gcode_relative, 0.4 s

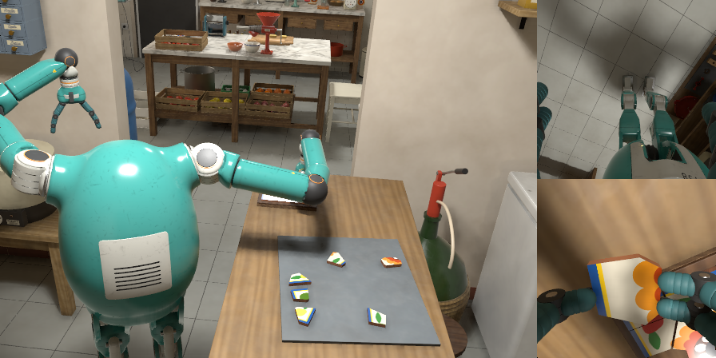R 139 -639 70, 0 1 -100, 74 68 0, 46, tips 0 -32 130, 12 31 131, -12 31 131. L 420 128 313, 0 0 -100, 0 -100 0, 126, tips 0 75 145, 12 -74 147, -12 -74 147. Base. Camera -1354 58 993, 83 -31 -46, -32 -94 4

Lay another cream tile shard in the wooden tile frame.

T1 G91 G1 X93.7 Y-48.3 Z-8.5 A0.0 B0.2 C11.9 S31.3
